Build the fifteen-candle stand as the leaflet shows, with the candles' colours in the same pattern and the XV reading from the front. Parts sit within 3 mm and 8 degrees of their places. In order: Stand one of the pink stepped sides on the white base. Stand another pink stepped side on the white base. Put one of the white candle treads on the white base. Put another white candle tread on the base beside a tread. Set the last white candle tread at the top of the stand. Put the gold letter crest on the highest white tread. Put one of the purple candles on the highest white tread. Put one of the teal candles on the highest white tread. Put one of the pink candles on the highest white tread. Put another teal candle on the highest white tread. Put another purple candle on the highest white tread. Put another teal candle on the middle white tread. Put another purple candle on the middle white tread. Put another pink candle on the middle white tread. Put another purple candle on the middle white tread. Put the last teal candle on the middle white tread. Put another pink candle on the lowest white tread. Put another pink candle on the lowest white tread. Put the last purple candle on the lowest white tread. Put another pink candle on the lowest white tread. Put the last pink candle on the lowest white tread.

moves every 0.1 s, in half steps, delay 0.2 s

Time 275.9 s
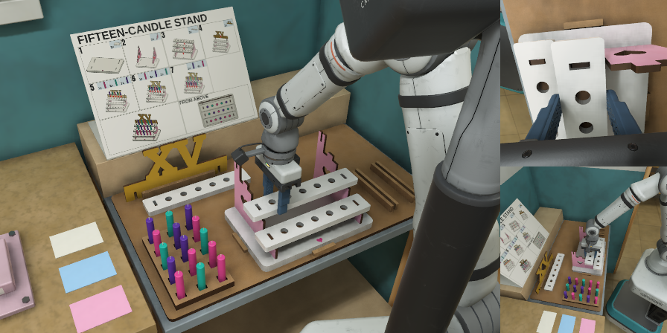C537 R514676445499600501453499588049e552552389

hold
R501500498500500500525
hold
hold
R500500500
hold
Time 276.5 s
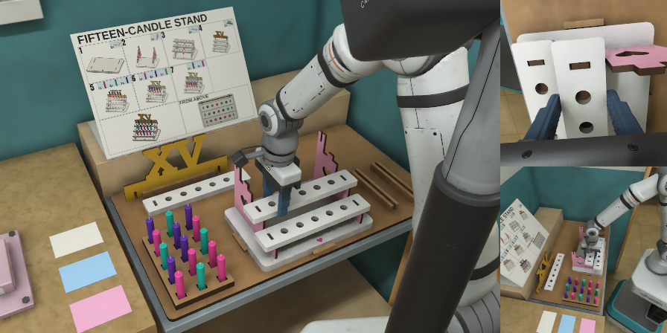C537 R514677445499600501453499588056e552552389

hold
R500496500
R500478500
R500454500
R495430503
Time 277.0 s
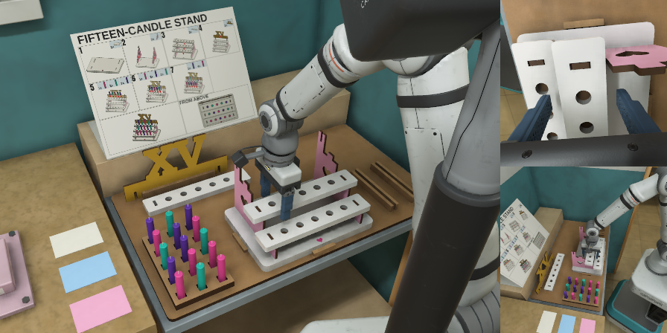C537 R514677445499600501453499588074e552552389

R486416511
R468420523
R454436535
R435460548
R422482558
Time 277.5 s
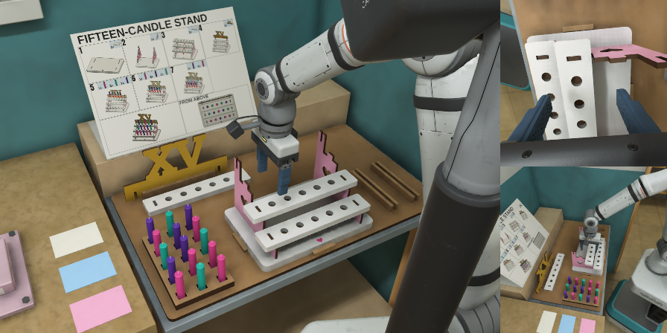C537 R509657449499600501453499588074e555549383

R418496562
R418502562
R417504561
R415506563
R420512561
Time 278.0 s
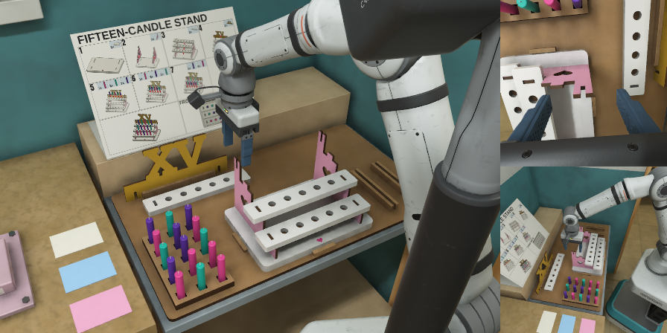C537 R490653463500600500453500588074e543557395

R427522554
R446534541
R467540525
R487526510
hold
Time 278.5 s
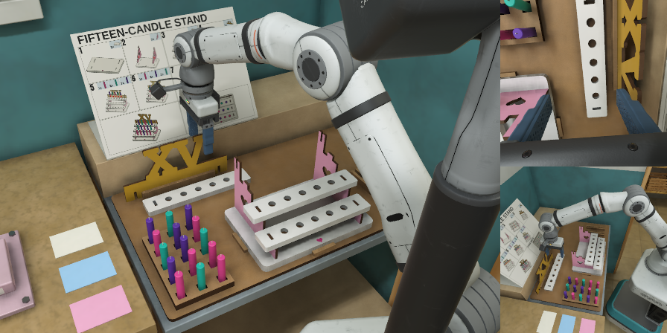C537 R470659478500600500453500588074e529573409

R500498500500500500500
hold
hold
R500520500
R500540500
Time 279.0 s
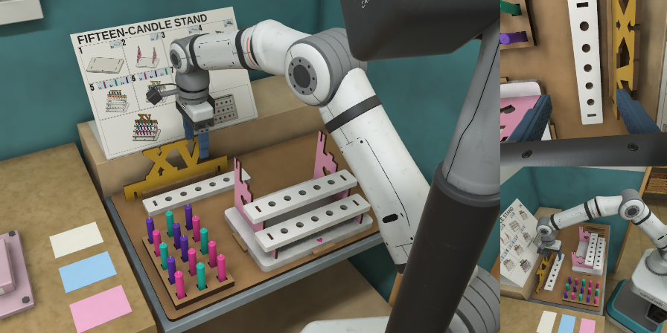C537 R469662479500600500453500588074e527575411

R500564500
R500578500
R500588500
R500592500
R500586500
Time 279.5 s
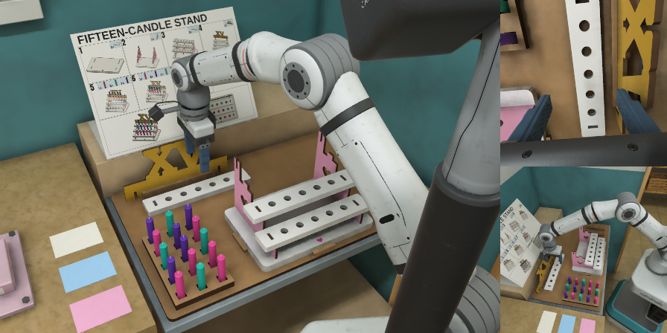C537 R469677479500600500453500588074e524581414

R500572500
R500554500
R500538500
R500518500
R501506498
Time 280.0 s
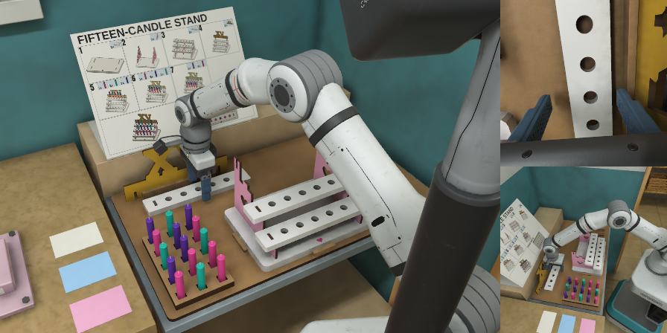C537 R469696479500600500453500588074e521588418

hold
hold
R500498500500500500460
R500498500500500500460
R500500500500500500460
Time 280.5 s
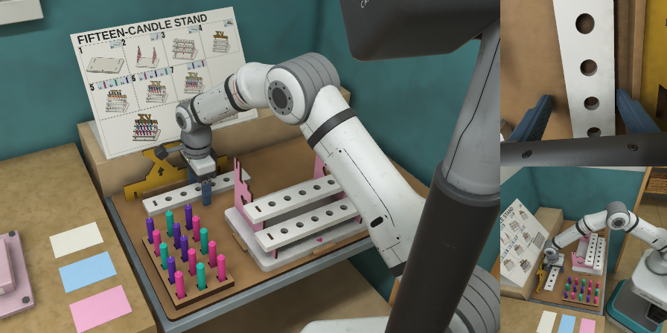C537 R469698479500600500453500588074e520589419

R500500500500500500460
R500500500500500500460
R500500500500500500460
R500500500500500500490
R500500500500500500490
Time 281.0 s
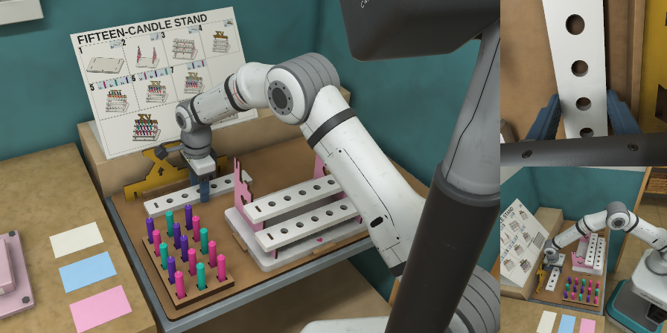C537 R469698479500600500453500588050e520589419

R500496500500500500490
R500478500
R500454500
R501426498
R501408498
R501398498
R504398498
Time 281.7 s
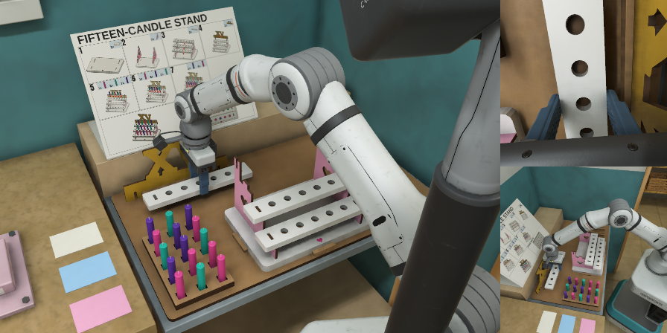C537 R469689479500600500453500588050e522584416

R514398496
R529404493
R551416488
R572432481
R586450477
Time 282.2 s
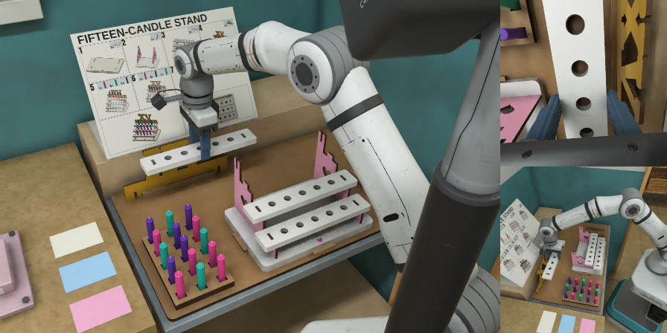C537 R472662478500600500453500588050e529573410

R593466475
R597474476
R598478474
R600480473
R598486474
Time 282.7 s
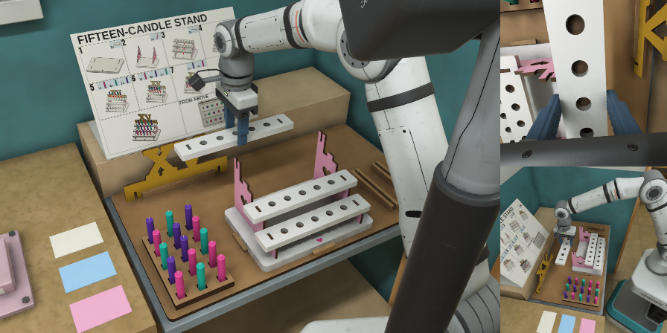C537 R495650473500600500453500588050e545559399

R589504477
R575524481
R554548487
R533564494
R515564497
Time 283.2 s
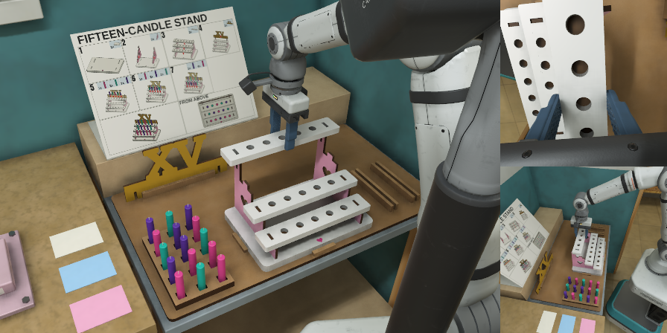C537 R519649466500600500453500588050e557551390

R504550498
R500526500
hold
R500498500
hold
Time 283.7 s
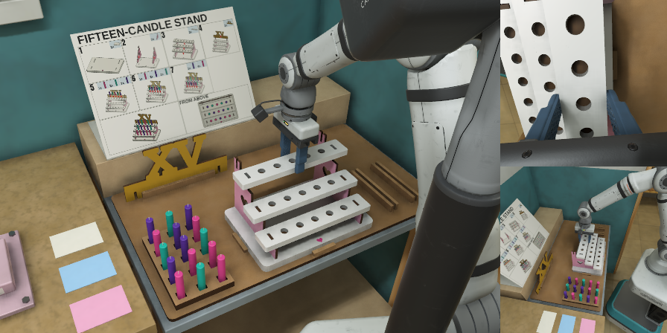C537 R524663465500600500453500588050e557553394

hold
R497500503
R495502506500502500500
R496506505
R499508502
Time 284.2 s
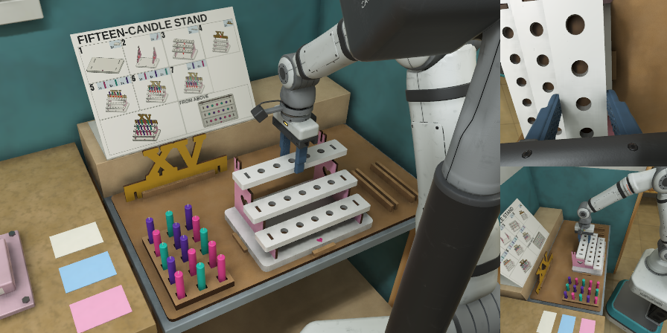C537 R524663466500600500453500588050e557553394

R500508500
R500508500
R501508498
R501510498
R500514500
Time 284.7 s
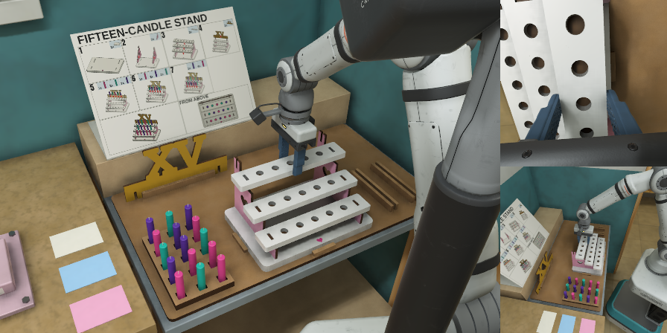C537 R523666466500600500453500588050e556554396

R500514500
hold
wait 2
R500500500500500500515
R500500500500500500508
hold
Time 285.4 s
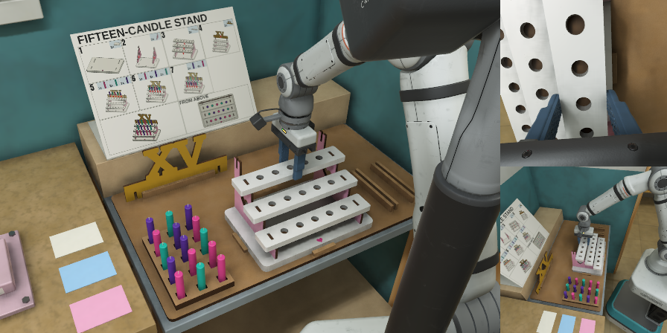C537 R523668466500600500453500588050e555555397

hold
R498488499
R498468499
R490450502
R472442509
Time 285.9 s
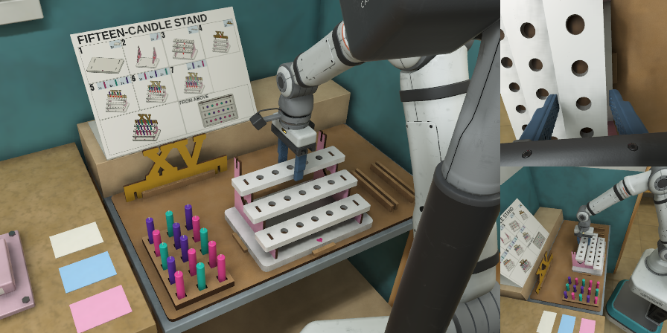C537 R523668466500600500453500588058e555554397

R448450517
R423466525
R408482531
R402494531
R401498533
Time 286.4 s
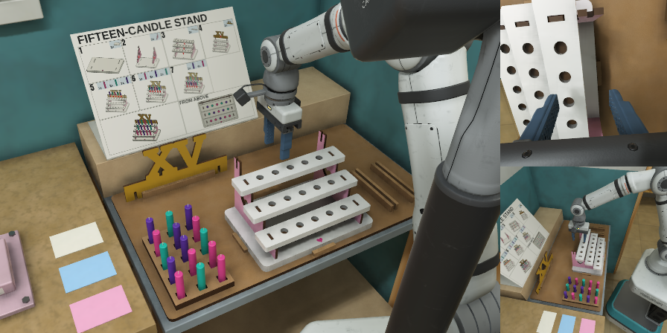C537 R512655470500600500453500588058e553555396

R399500532
R399502532
R401502533
R401502533
R401502533
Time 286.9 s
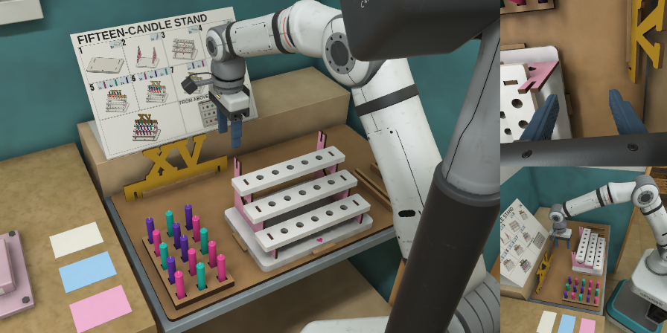C537 R485654478501600500453500588058e537566406

R405508531
R409518529
R430532523
R457544514502498501500
R481554508
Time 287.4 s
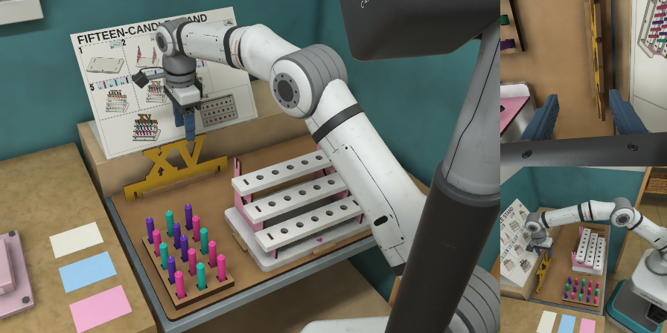C537 R457658487501600500453500588058e518591418

R492566504
R497568500
R500554500
R501532498
R501514498
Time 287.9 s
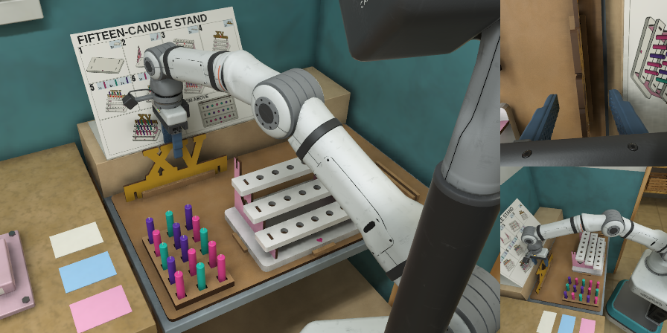C537 R453672489500600500453500588058e515597420

hold
hold
hold
R500500500500500500460
R500500500500500500460
R500498500500500500460
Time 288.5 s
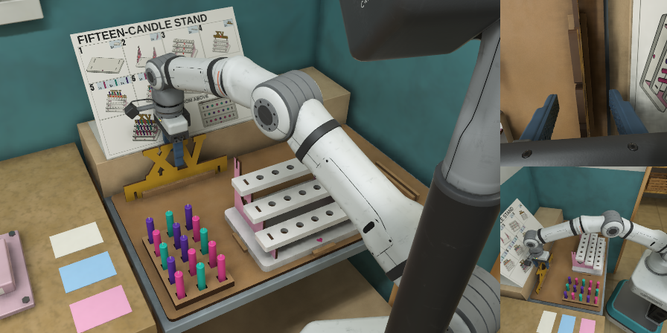C537 R453677488500600500453500588058e515597421

R500498500500500500460
R500498500500500500460
R500500500500500500463
hold
hold
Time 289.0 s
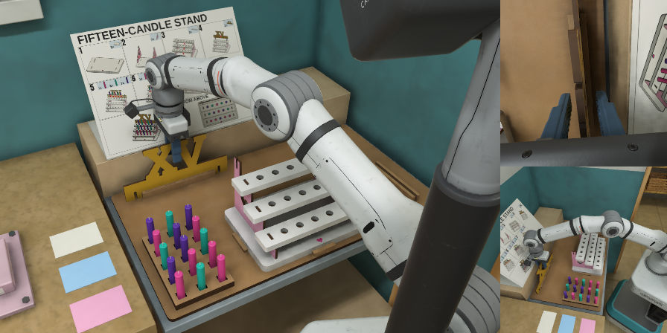C537 R453677489500600500453500588024e515598421

hold
hold
R500496500
R500476500
R503448500
R511422496
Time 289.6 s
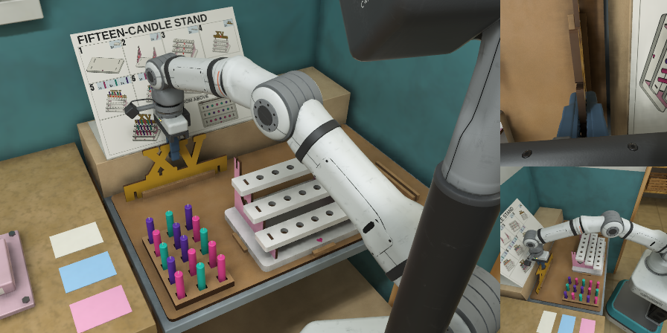C537 R453677489500600500453500588006e515598421

R523408493
R546406488
R568418483
R585432481
R595446479
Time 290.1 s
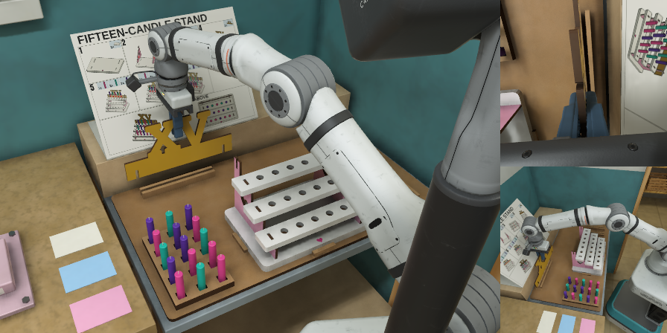C537 R460655487500600501453499588006e523582415

R600454478
R601456477
R601458477
R600458476
R600458476
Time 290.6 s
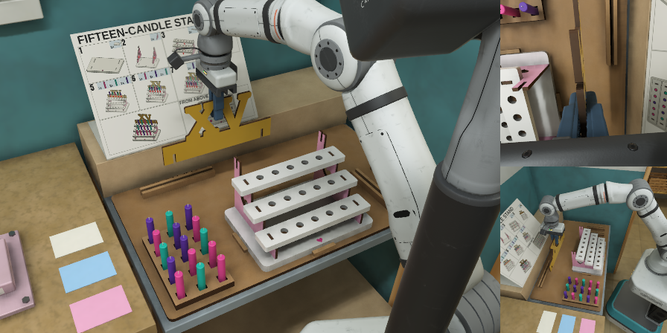C537 R484642482500600501453499588006e538566407

R599458477
R590466481
R578476483
R553496489
R528512494
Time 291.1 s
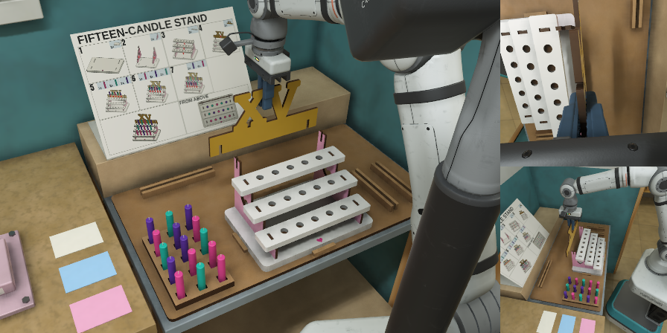C537 R510631476500600501453499588006e554554394

R510514498
R503504500
hold
hold
R499502502
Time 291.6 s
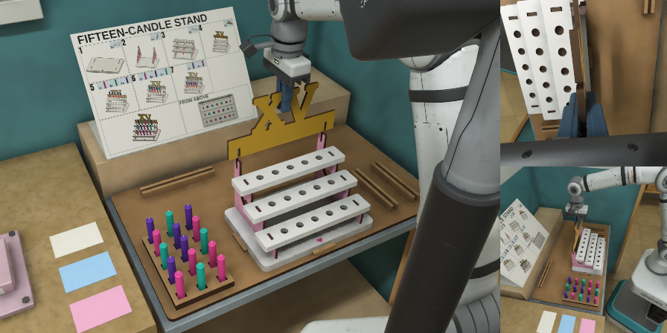C537 R518632474500600500453500588006e557552392

R499502502
R499504502
R499506502
R500510500
R500512500
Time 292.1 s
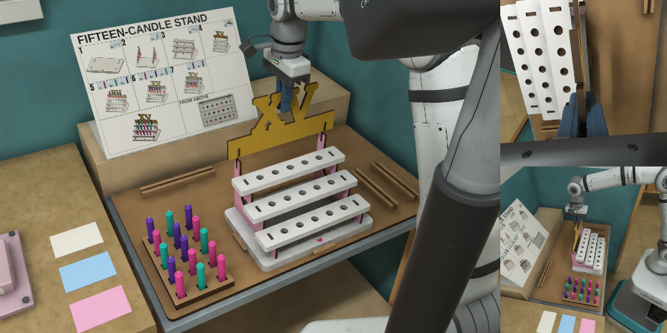C537 R518633475500600500453500588006e557552392

R500516500
R500518500
R500518500
R500516500
R501514498
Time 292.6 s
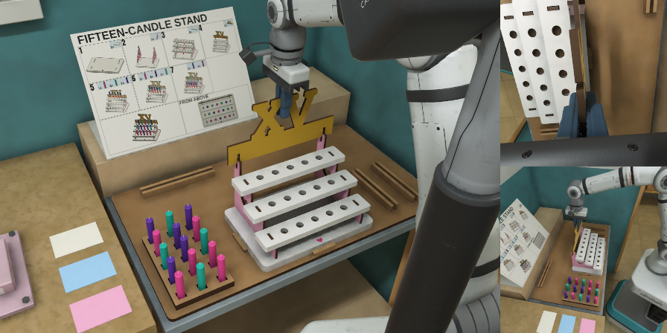C537 R518637475500600500453500588006e557553393

R501512498
R500512500
R500514500
R500518500
R500520500
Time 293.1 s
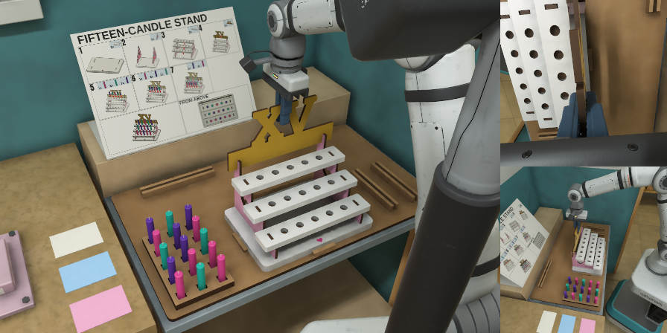C537 R518641475500600500453500588006e556553394

R500518500
R500516500
R500510500
hold
hold
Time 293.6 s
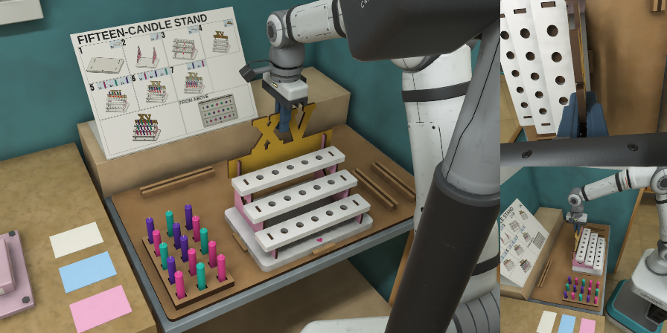C537 R518646475500600500453500588006e555554395

hold
R500498500500500500523
hold
hold
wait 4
R500500500
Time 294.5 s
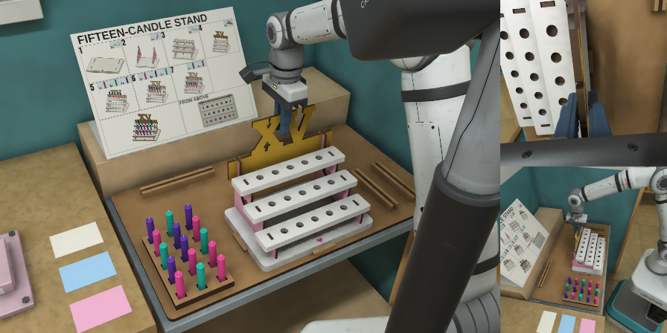C537 R518646475500600500453500588015e555554395

hold
hold
R500488500
R500464500
R501442498500502500500
R500428497500506500500
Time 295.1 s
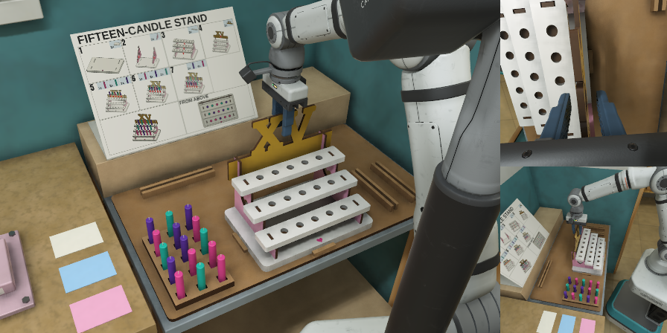C537 R518645475500600500453500588029e556553395

R491430495500516500500
R479444488500526500500
R464466481500534500500
R452488474500536500500
R447504470500536500500
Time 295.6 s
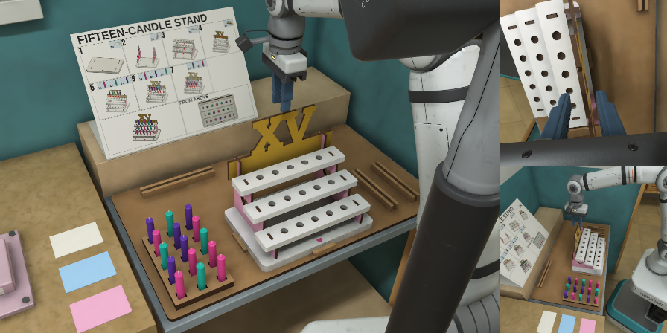C537 R516629474500600500463500593029e557552391

R446514471499538502500
R446520471499538502500
R446524471500536500500
R447524470500536500500
R449524471499538502500
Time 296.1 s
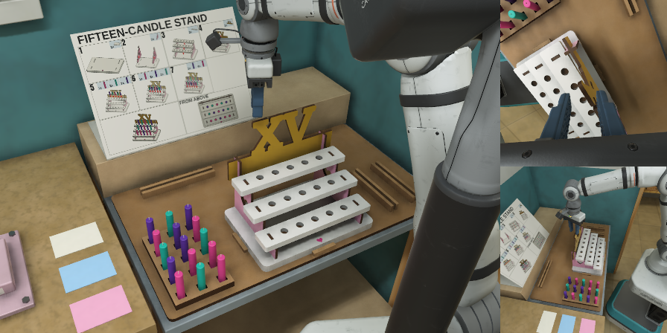C537 R502630466500600500498500600029e552552389

R449524471499538502500
R447524473500538500500
R447524473500536500500
R447524473499536502500
R449526471500538503500
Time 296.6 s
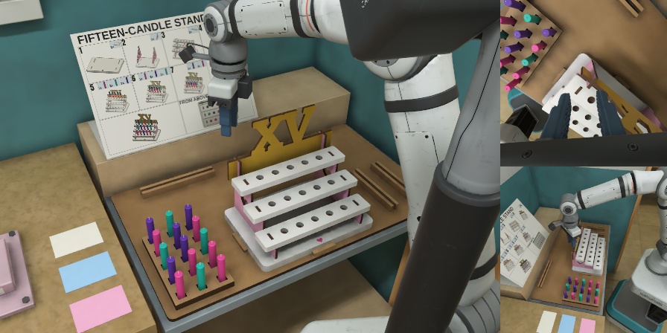C537 R486637457501600500536499593029e544554389

R450530472502538501500
R453536475500536500500
R458542479499536502500
R464548481499538502500
R471552484500538500500
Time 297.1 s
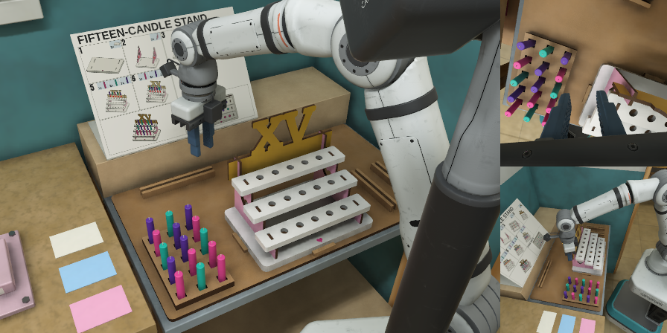C537 R472646450500600501566499575029e537557389

R479558488500536500500
R485562493500534500500
R491564495499524502500
R494566498500510503500
R500552500
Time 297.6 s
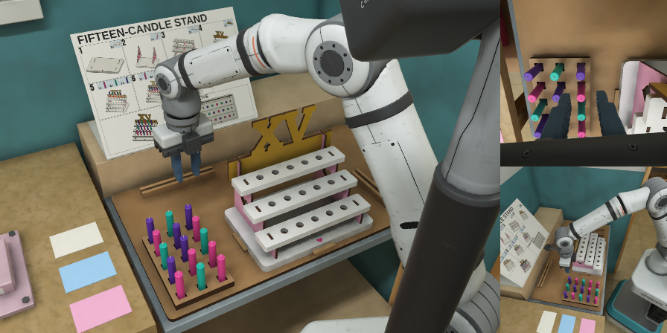C537 R466662447500600500587499550029e530562392

R500524500500500500500
hold
hold
hold
hold
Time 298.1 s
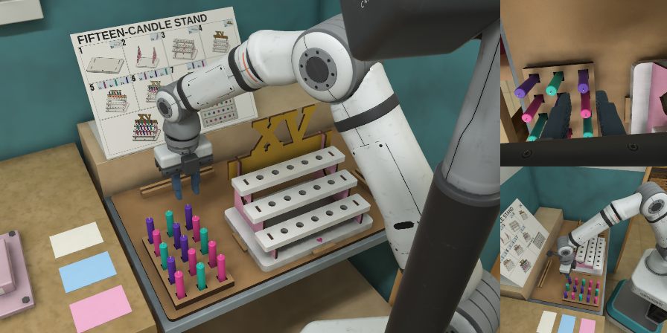C537 R466670447500600500588500547029e528564394

R500516500
R500534500
R498548499
R498552499
R500546500
R500534500
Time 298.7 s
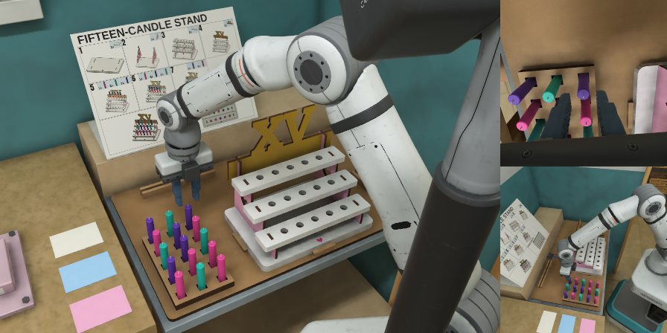C537 R466677446500600500588500548029e526566396

R500516500
R500504500
hold
hold
R500500500500500500471
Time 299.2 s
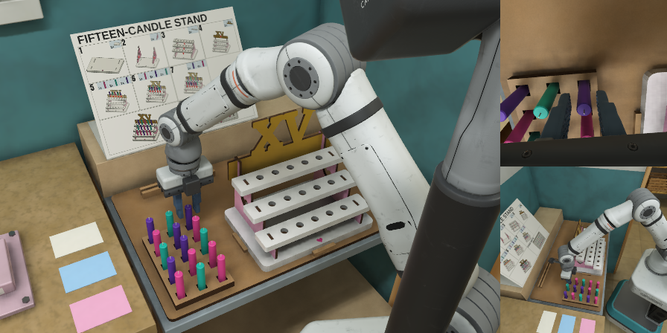C537 R466684446500600500588500548029e523569398

hold
hold
hold
hold
hold
R500486500
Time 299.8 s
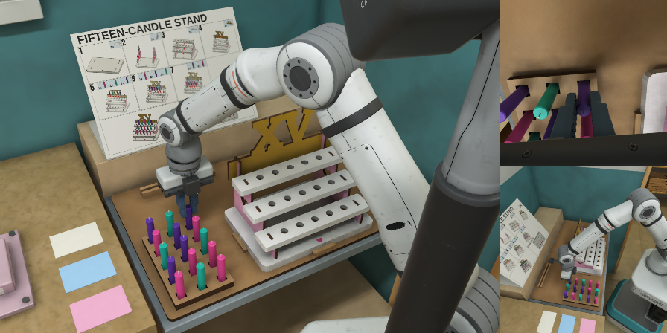C537 R466684446500600500588500548015e523569398

R501464498
R501436498
R503412500
R512400502
R527398501
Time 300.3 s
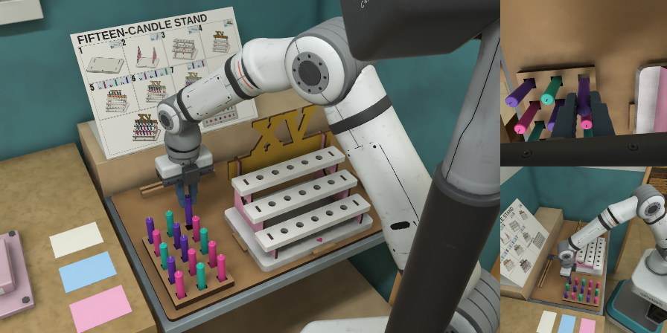C537 R466674446500600500588500548015e526566396

R550408505
R573426508
R592448510
R601466512
R605476516
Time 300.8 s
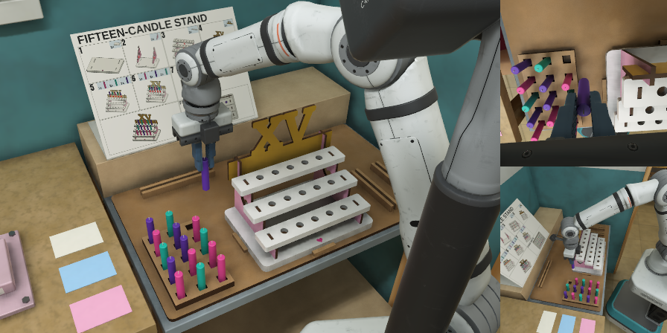C537 R478651448499600500588501548015e539556388

R606480522
R605480529
R602480536
R598480544
R594480553
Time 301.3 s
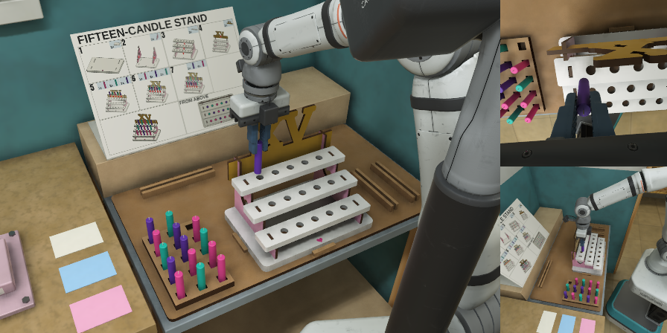C537 R510643455499600500588501547015e557549382

R591484559
R590488563501500498500
R584500558
R570518550
R548534536
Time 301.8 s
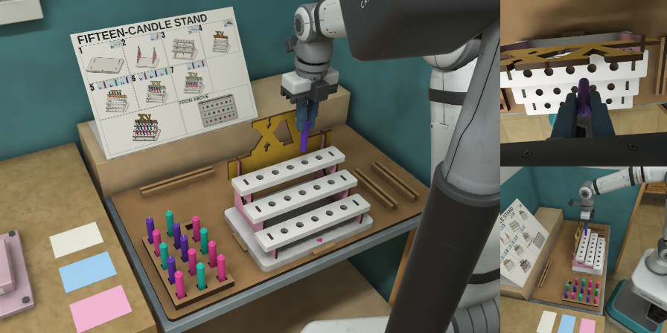C537 R532640469499600500588501547015e563549385

R525544520
R509538508
hold
R500504500
hold
